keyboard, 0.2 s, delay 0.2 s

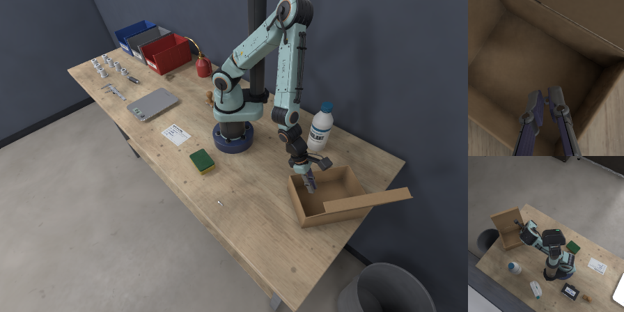R 187 604 361, 38 88 -29, -57 -2 -82, 7. Camera 701, -6 77 63, 100 8 0

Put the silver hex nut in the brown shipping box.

> d11 f20 s1 q1 l1 x7
